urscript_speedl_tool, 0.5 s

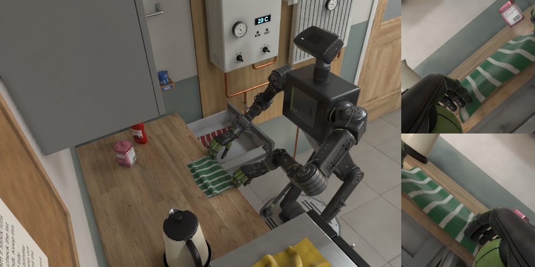R -11 1095 1167, -42 84 -34, -66 -54 -52, 50, tips 14 15 125, 21 79 125, 4 80 125, -13 79 122, -27 82 109. L 79 1095 983, -51 85 -13, 82 53 21, 50, tips 15 -14 124, 21 -79 125, 3 -80 126, -13 -80 121, -28 -81 109. Base. Camera 2002, -6 62 78, 100 9 0

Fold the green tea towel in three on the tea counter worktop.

speedl(in_tool([0.000, 0.000, 0.000, 0.00, 0.00, 0.00]), a=5) # right
rq_move(128) # right
set_thumb([0.000, 0.000, 0.000]) # right
set_index([0.000, 0.000, 0.000]) # right
set_middle([0.001, -0.003, 0.001]) # right
set_ring([0.000, 0.000, 0.000]) # right
set_little([0.000, 0.000, 0.000]) # right
speedl(in_tool([0.000, 0.000, 0.000, 0.00, 0.00, 0.00]), a=5) # left
rq_move(126) # left
set_thumb([0.000, 0.000, 0.000]) # left
set_index([0.000, 0.000, 0.000]) # left
set_middle([0.002, 0.001, -0.001]) # left
set_ring([0.000, 0.000, 0.000]) # left
set_little([0.000, 0.000, 0.000]) # left
set_base([0.000, 0.000, 0.000])
